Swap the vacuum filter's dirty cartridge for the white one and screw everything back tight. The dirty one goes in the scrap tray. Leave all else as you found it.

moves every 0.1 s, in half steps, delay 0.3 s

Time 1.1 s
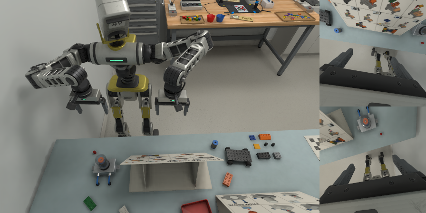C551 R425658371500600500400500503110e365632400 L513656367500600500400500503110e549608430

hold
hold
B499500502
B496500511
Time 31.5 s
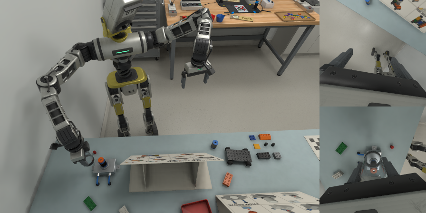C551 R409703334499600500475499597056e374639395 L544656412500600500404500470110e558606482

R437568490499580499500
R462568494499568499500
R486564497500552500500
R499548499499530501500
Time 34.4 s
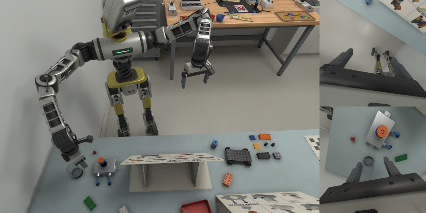C551 R408705333500600500560500420047e373638395 L544656412500600500404500470110e558606482

R542520510500578500500e530500497
R521536505500568500500e517512498
R506546500501558499500e510520499
R500542500499536499500
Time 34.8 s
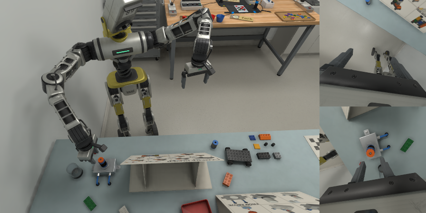C551 R423703336500600500488500401043e382635394 L544656412500600500404500470110e558606482

R500530500
R499514501
R500504500
hold
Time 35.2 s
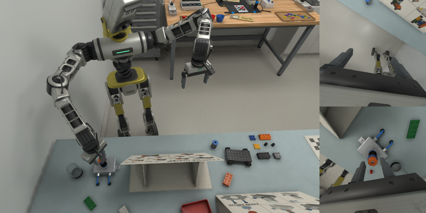C551 R426712337500600500449500414043e385638394 L544656412500600500404500470110e557606482

hold
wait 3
R500500500500500500471
hold
hold
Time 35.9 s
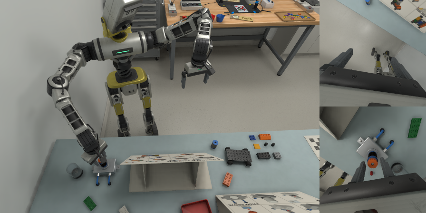C551 R426714337500600499448500414043e385639394 L544656412500600500404500470110e557606482

hold
R500500500500476500500
R500500500500434500500
R500500500501404501500
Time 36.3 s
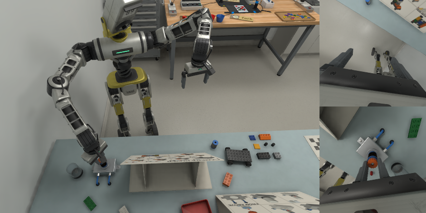C551 R426714337500600499448500414027e385639394 L544656412500600500404500470110e557606482

R500500500501394501500
R501500501500394500500
R501500501500394500500
R501500501500394500500
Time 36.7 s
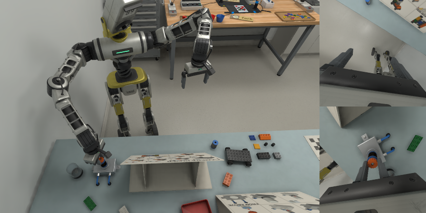C551 R426714337500600500489500401027e385640393 L544656412500600500404500470110e557606482

R501500501500394500500
R500500503500394500500
R500500503500394500500
R500500503500394500500
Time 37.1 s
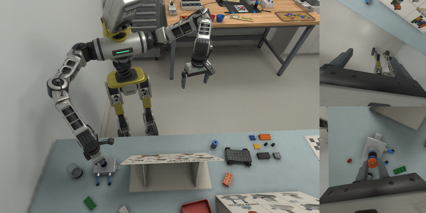C551 R426714336500600500565500424027e384642393 L544656411500600500404500470110e557606482

R500500503500394500500
R500500503500394500500
R500500503500394500500
R499500501499396501500
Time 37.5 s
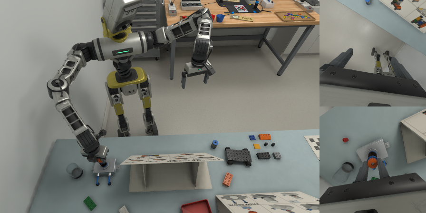C551 R426714336500600500600500495027e384643393 L544656411500600500404500470110e558606482

R499500501499396501500e500496500 Le500500500
R497500503500394503500
R497500503500394503500
R497500503500394500500
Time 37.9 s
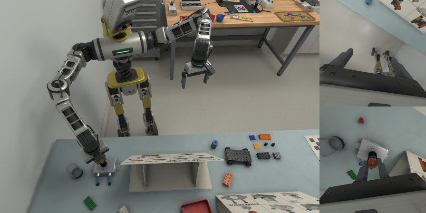C551 R427714337500600500573500569027e383645393 L544656412500600500404500470110e557606482

R499500501500394500500
R497500500499394501500
R497500500499394501500
R497500500499394501500
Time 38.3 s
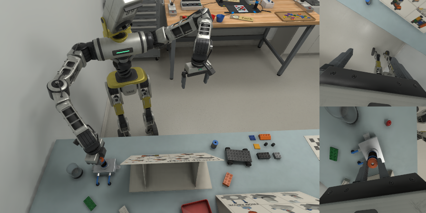C551 R427714337500600500500500600027e383645393 L544656412500600500404500470110e557606482

R497500500500394500500
R497500500500396500500
R497500500499396501500
R499500499499394501500
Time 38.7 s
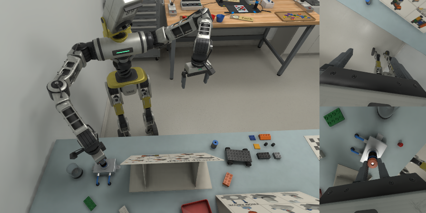C551 R426713337500600500427501569027e383646394 L544656412500600500404500470110e557606482

R499500499500394500500
R499500499500418500500
R499500499500462500500
R499500499500490500500
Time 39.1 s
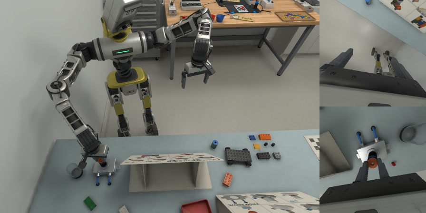C551 R426713337501600500400501495027e382646394 L544656412500600500404500470110e557606482

hold
hold
R499500499500548500524e501488499
R499500499500594500500
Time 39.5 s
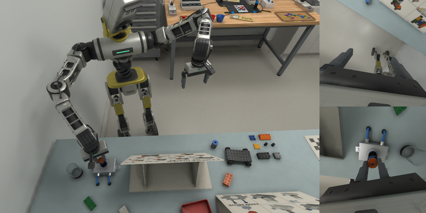C551 R426713337501600500409501459027e382647394 L544656412500600500404500470110e557606482

R503498500500608500500
R503498500500610500500
R501500501500610500500
R500500500500608500500
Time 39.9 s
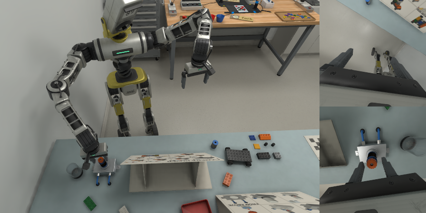C551 R425714337500600500400500492051e383645394 L544656412500600500404500470110e557606482

R500500500500608500500
R500500500500610500500
R500500500500610500500
R500500500499608499500
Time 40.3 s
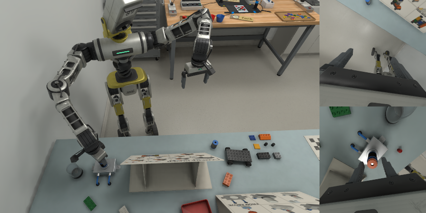C551 R426713337500600499427500569051e383645393 L544656412500600500404500470110e557606482

R500500500499608499500
R500500500500608500500
R500500500500608500500
R500500500500610500500
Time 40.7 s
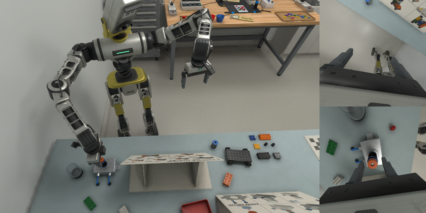C551 R426713337500600499502501600051e383645393 L544656412500600500404500470110e557606482

R500500500500610500500e501492501
R500500500500608500500
R500502500500608500500
R500502500500610500500
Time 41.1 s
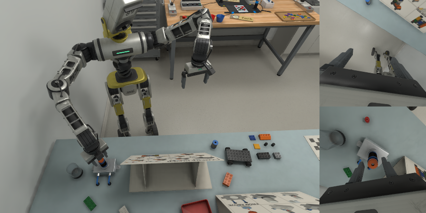C551 R426713337500600500576501565051e383644393 L544656412500600500404500470110e557606482

R500500500500610500500
R500500500500608500500
R500500500499608499500e501490499
R501498501499608499500
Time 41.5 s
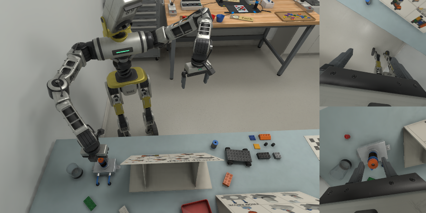C551 R426713337500600500599500487051e384643393 L544656412500600500404500470110e558605482

R500498500500608500500
R500500500500594500463
R500500500500516500500
R500500500500434500500
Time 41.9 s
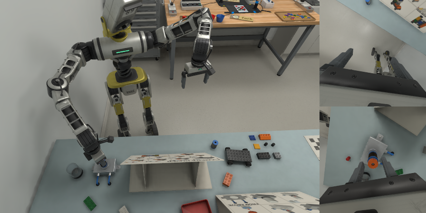C551 R426713337500600500557499418051e384641393 L544656412500600500404500470110e558605482

R499500501501398501500
R499500501501392501500
R499500501501390501500
R499500501501390501500
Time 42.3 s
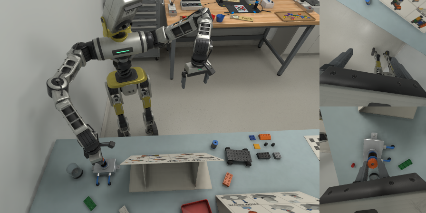C551 R426713337500600499545499411027e384641393 L544656412500600500404500470110e558605482

R499500501501392501500
R499500501500392500500
R499500501500390500500
R499500501499390501500
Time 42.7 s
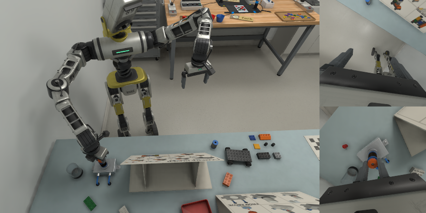C551 R426713337500600500596500474026e384643393 L544656412500600500404500470110e558605482

R499500501499392501500e501496499 Le499500501
R499500501499392501500
R499500501499390501500
R499500501500390503500
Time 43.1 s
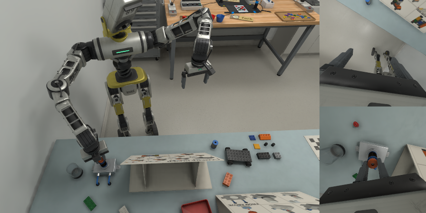C551 R426713337500600500584500554026e383644393 L544656412500600500404500470110e558605482

R499500501499390501500
R499500501499390501500
R499500501499392501500
R499500501500392500500
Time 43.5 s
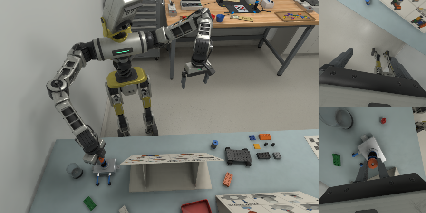C551 R426713337500600500517500599026e383644393 L544656411500600500404500470110e557605482

R499500501500390500500
R499500501499390501500
R499500501499392501500
R499500501500392500500
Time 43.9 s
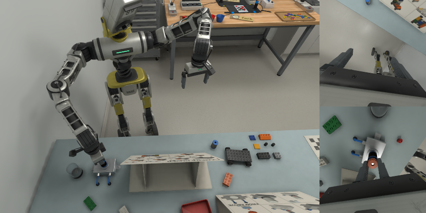C551 R426713337500600500438500578026e383645393 L544656412500600500404500470110e557605482

R499500501500390500500
R499500501500398500500
R499500501500438500500
R499500501500478500500
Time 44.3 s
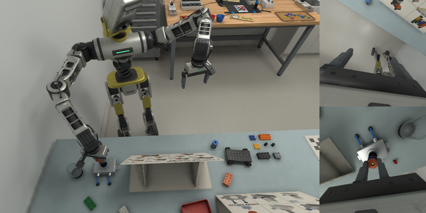C551 R426713337501600499400501507026e383646394 L544656412500600500404500470110e557605482

hold
hold
R499500501500548500524e501490499
R499500501500594500500
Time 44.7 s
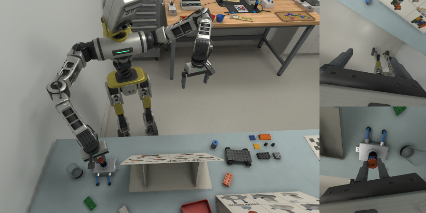C551 R426713337501600500409501458026e382647394 L544656412500600500404500470110e557605482

R499500501500610500500
R500500500500610500500
R501498499500610500500
R501498499500610500500
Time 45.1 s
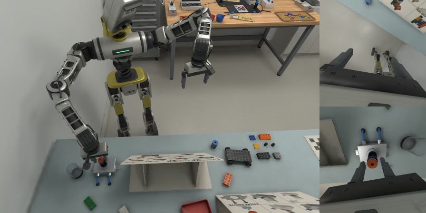C551 R426713337500600500400500492051e383645394 L544656412500600500404500471110e557605482

R500500500500608500500
R500500500500608500500
R501500501500608500500
R501500501500610500500
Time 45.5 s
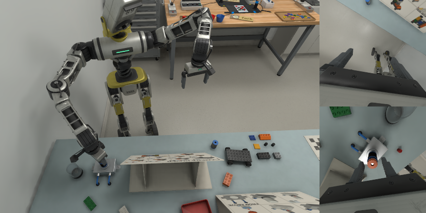C551 R426713337500600499428500569050e383645394 L544656412500600500404500470110e557605482

R500500500499610499500
R499500499499608499500e500490500 Le499500501
R499500499500608500500
R500498500500608500500
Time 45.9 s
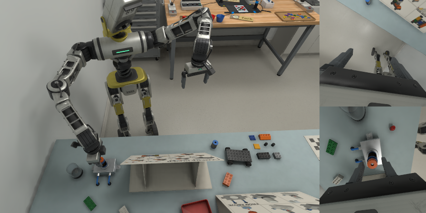C551 R426713337500600500503500600050e383645393 L544656412500600500404500470110e557605482

R499500501500610500500
R500502500500610500500
R500500500500608500500
R500500500500608500500
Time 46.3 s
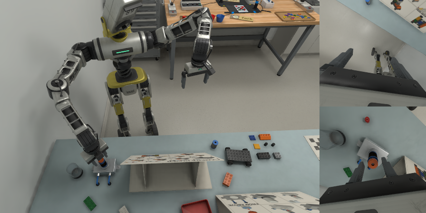C551 R426713337500600500576500566050e383643393 L544656412500600500404500470110e557605483

R500500500500610500500
R500500500500610500500
R500500500500608500500e504486502
R501500499499608499500
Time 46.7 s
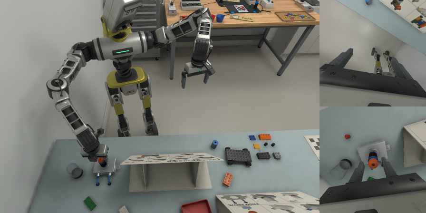C551 R426713337500600500599500488050e384643393 L544656412500600500404500470110e557605482

R503498500500608500500
R501500501500594500463
R500500500500516500500
R500500500500434500500
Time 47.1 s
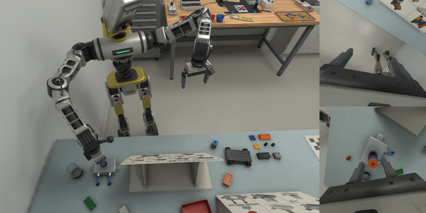C551 R426713337500600500557500418050e384641393 L544656412500600500404500470110e557605482

R499498501500398500500
R499498501500390500500
R499498501500390500500
R499498501501390501500
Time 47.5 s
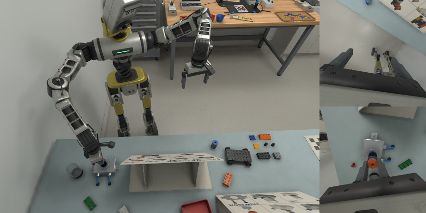C551 R426713337500600500545500411027e384641393 L544656411500600500404500470110e557605482

R499500501500390500500
R499500501500392500500
R499500501500392503500
R499500501500390500500
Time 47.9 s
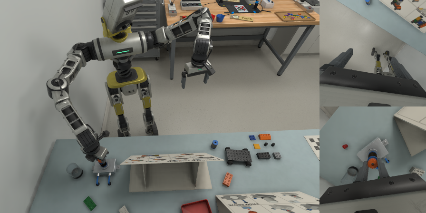C551 R426713337500600500596500474027e384642393 L544656411500600500404500470110e557605482

R499500501500390500500
R499500501499392501500
R499500501499392501500
R499498501499390501500
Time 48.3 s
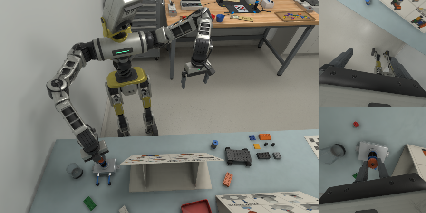C551 R426713337500600500584500554027e383644393 L544656412500600500404500470110e557605482

R499498501500390503500
R499498501500392503500e501498499
R499500501499392501500
R499500501500390500500
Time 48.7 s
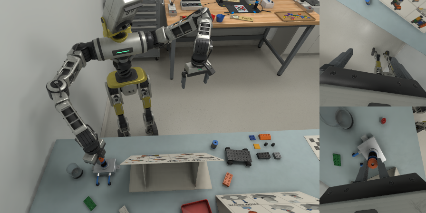C551 R426713337500600500516500599027e383645394 L544656411500600500404500470110e557605482

R499498501500390500500
R499498501499392501500
R499500501500392500500
R499500501500390500500
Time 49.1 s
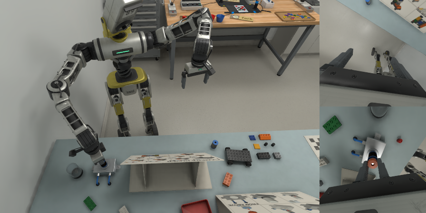C551 R426713337500600500438500578027e383645394 L544656412500600500404500470110e557605483

R499500501500390500500
R499498501500400500500
R499500501500438500500e501492499
R499500501500478500500
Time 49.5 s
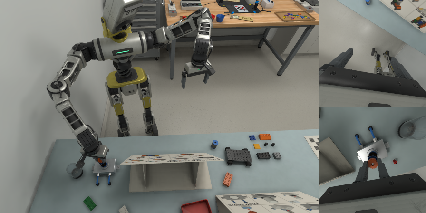C551 R426713337500600500400500506027e383646394 L544656412500600500404500470110e557605483

hold
hold
R499500501500546500524
R499500501500592500500
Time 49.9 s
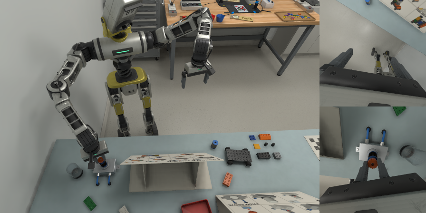C551 R426713337501600500409500458026e383645394 L544656412500600500404500470110e557605482

R500498500500606500500
R501498501500606500500
R501500501500606500500
R500500500499608499500
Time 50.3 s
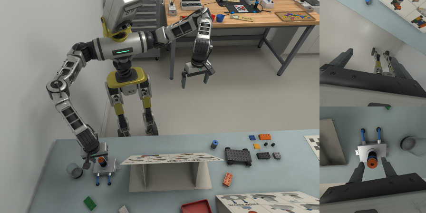C551 R426713337500600500400500491050e383645394 L544656412500600500404500470110e557605482

R500500500499606499500
R500500500501606499500
R501500499501606499500
R500502500500606500500
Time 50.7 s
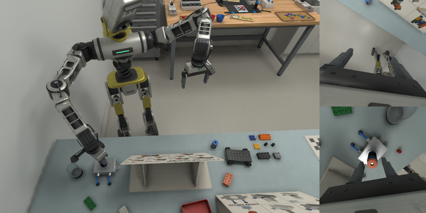C551 R426713337500600499426500567050e383645394 L544656412500600500404500470110e557605482

R500500500500606500500
R499498499500606500500
R500500500500606500500e503490500 Le499500499
R500500500500606500500
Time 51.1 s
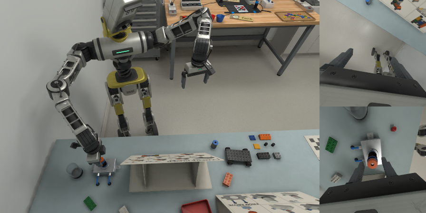C551 R426713337500600500497500600050e383645394 L544656412500600500404500470110e557605482

R500500500500606500500
R500500500500606500500
R500500500500606500500
R500500500500606500500
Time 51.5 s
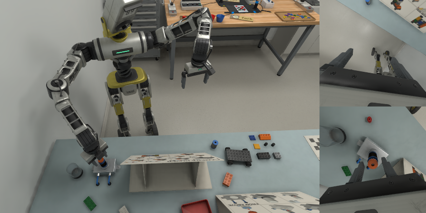C551 R426713337500600500571500571050e383643393 L544656412500600500404500470110e557605483

R500500500500606500500
R500498500500606500500
R500498500500606500500
R500500500500592500463
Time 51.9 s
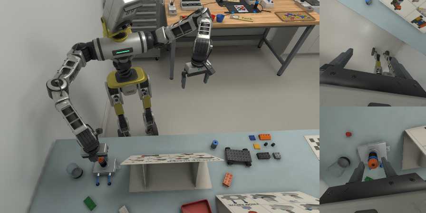C551 R426713337500600500600500497050e383643393 L544656412500600500404500470110e557605483

R500502500500516500500
R500500500500436500500e504494499
R499500501501400501500
R499500501500392500500
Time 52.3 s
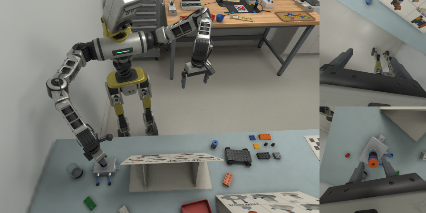C551 R426713337500600500569500428049e384642393 L544656412500600500404500470110e557605483

R499500501500392500500
R499500501501394501500
R499500501500394500500
R499500501499394501500
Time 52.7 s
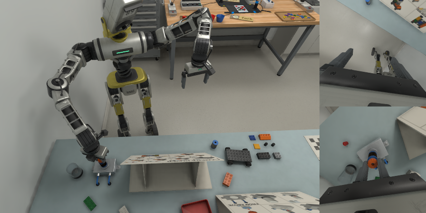C551 R426713337500600500599500483027e384642393 L544656412500600500404500470110e557605483

R499500501499394501500
R499500501501394501500
R499500501501394501500
R499500501500394500500
